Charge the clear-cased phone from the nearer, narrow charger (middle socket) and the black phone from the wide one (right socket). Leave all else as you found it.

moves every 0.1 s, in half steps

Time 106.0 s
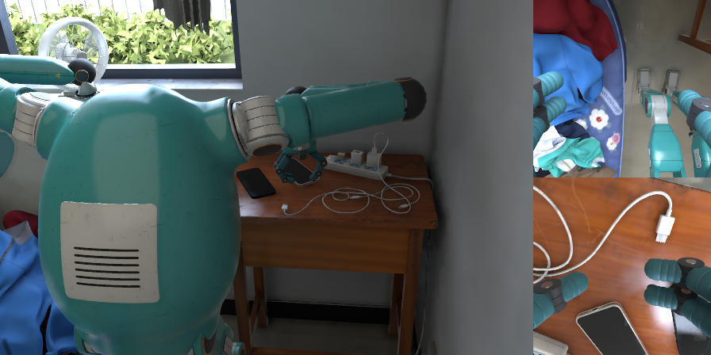C530 R511691579500600501401500486043t500464635i512524631m488524631e566615532 L371672596500600500599500489095t500557646i512444646m488444646e305599565

R434522441498538501500t500509494i500497500m500497500e494528521
R448526451500530500500t500506499e491534519
R471530473500518500500t500505500
R488538489t500505500
R496542495t500505499i500498499m500498499
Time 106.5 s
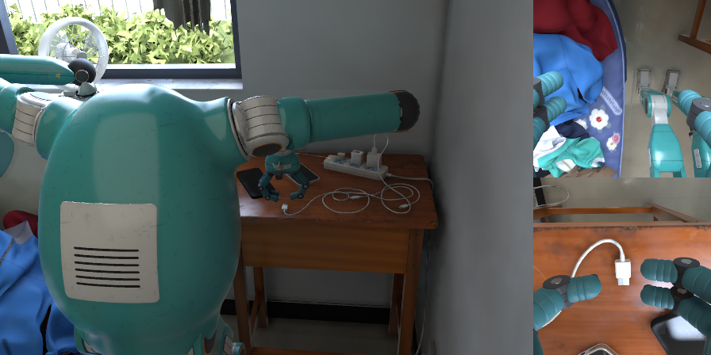C530 R499700568500600500400500509028t500476629i512522631m488522631e565624536 L371672596500600500599500489095t500557646i512444646m488444646e305598565

R499532498t500502500i500499500m500499500
R500514500t500501499i500498499m500498499
R500502500500502500500t500500501i500501500m500501500
Ri500501500m500501500
hold
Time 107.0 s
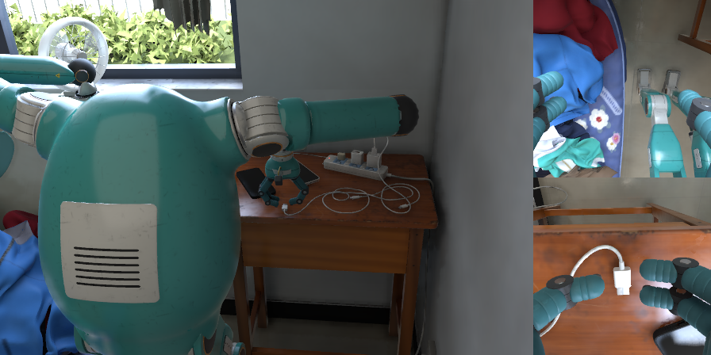C530 R499703568500600500400500510026t500478630i512521630m488521630e564627536 L371672596500600500599500489095t500557646i512444646m488444646e305598565

R501504502
R501512502
R501518502
R501518502
R501518502
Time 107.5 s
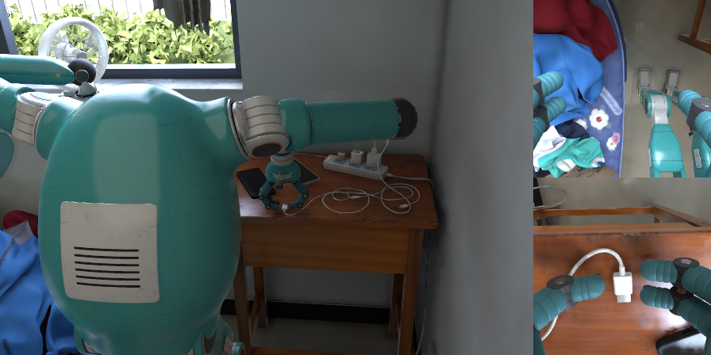C530 R499707568500600500400500510026t500478630i512521630m488521630e564629536 L371672596500600500599500489095t500557646i512444646m488444646e305598565

R499516502
R499512502
R500506500
hold
Rt500500499
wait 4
R500498500
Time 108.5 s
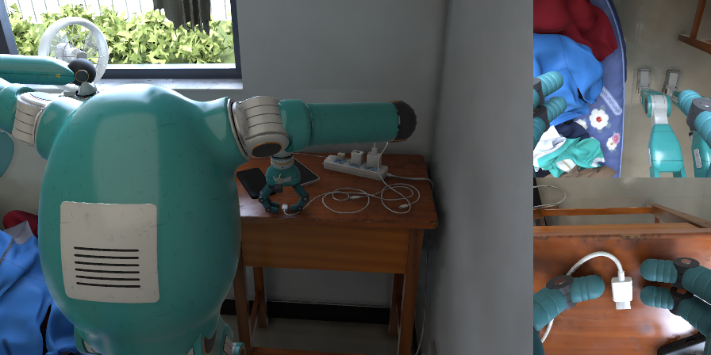C530 R499709569500600500400500510026t500478629i512521630m488521630e563630536 L371672596500600500599500489095t500557646i512444646m488444646e305598565

hold
hold
hold
Rt500505500i500495500m500495500
hold
hold
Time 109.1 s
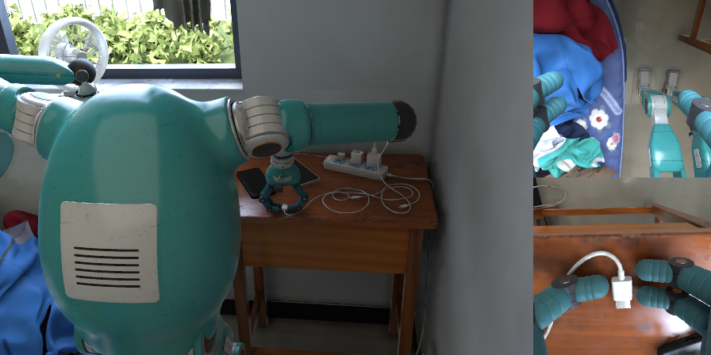C530 R499708569500600500400500510018t500482629i512517630m488517630e563630536 L371672596500600500599500489095t500557646i512444646m488444646e305598565

Rt500503500i500495500m500495500
Ri500495500m500495500
Rt500502500i500495500m500495500
Rt500503500i500495500m500495500
Rt500498500i500495500m500501500
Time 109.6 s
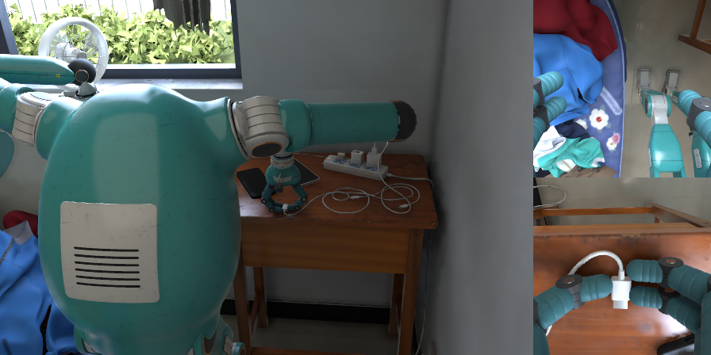C530 R499708569500600500400500510010t500484630i512511630m488512631e563630536 L371672596500600500599500489095t500557646i512444646m488444646e305598565

Rt500498500i500495500
Ri500495500
Rt500501500i500501500m500499500
Rt500504499i500500499m500497499
Rt500506497i500498498m500495498
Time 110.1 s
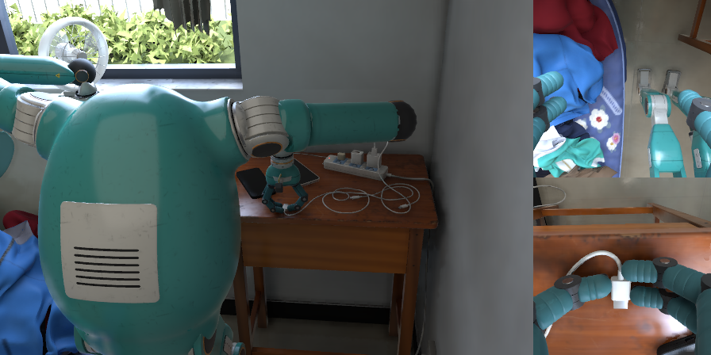C530 R499708569500600500400500510010t500483630i512508630m488513631e563630536 L371672596500600500599500489095t500557646i512444646m488444646e305598565

Rt500506497
Rt500505498
Ri500497499
Rm500496498
Rm500495498
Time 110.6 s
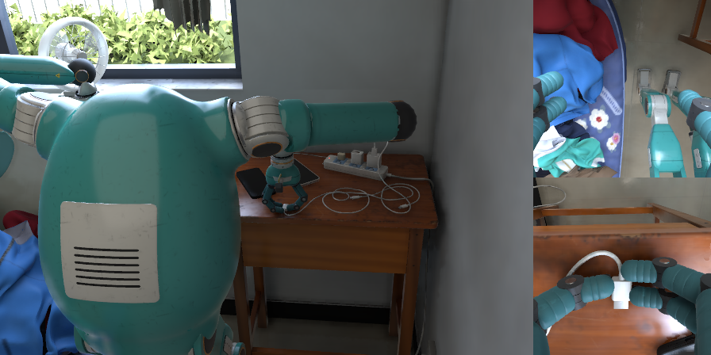C530 R499708569500600500400500510008t500485629i512507630m488513630e563630536 L371672596500600500599500489095t500557646i512444646m488444646e305598565

Ri500496498
hold
hold
R501494502
R501488502
